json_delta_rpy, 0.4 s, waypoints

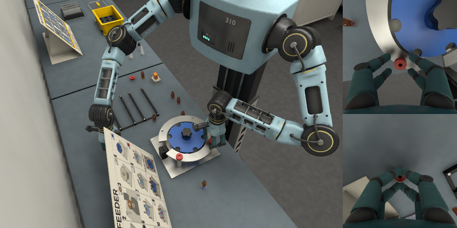R 527 -197 877, 0 1 -100, -82 -57 -1, 0, tips 19 -2 130, 19 6 131, -19 3 130, -19 -5 130. L 243 118 946, 0 0 -100, -48 -88 0, 36, tips 18 26 131, 19 -26 131, -19 -26 131, -19 26 131. Base. Camera 742 396 1753, -46 -47 -76, -70 71 -2

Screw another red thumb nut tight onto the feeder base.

{"right": {"position": {"x": 0.3, "y": -0.3, "z": -0.3}, "rotation": {"roll": 0.0, "pitch": 0.1, "yaw": 0.0}, "thumb": {"thumb_x": -0.1, "thumb_y": 6.1, "thumb_z": -3.1}, "index": {"index_x": 0.0, "index_y": -11.2, "index_z": -5.5}, "middle": {"middle_x": 0.0, "middle_y": -10.7, "middle_z": -5.1}, "ring": {"ring_x": 0.0, "ring_y": 11.1, "ring_z": -5.5}}, "left": {"position": {"x": -0.2, "y": 0.5, "z": -1.6}, "rotation": {"roll": 0.0, "pitch": -0.1, "yaw": 0.9}, "grip": 0.27, "thumb": {"thumb_x": 0.0, "thumb_y": -5.0, "thumb_z": 0.0}, "index": {"index_x": 0.0, "index_y": 5.0, "index_z": 0.0}, "middle": {"middle_x": 0.0, "middle_y": 5.0, "middle_z": 0.0}, "ring": {"ring_x": 0.0, "ring_y": -5.0, "ring_z": 0.0}}}
